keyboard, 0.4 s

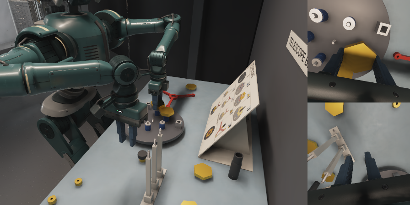R -70 400 483, 1 100 -2, -87 1 48, 26. L 22 489 843, 1 100 1, 33 -1 95, 57. Base. Camera 1382, 1 50 87, 100 -1 0

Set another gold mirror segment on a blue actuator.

L> r9 w1 x10
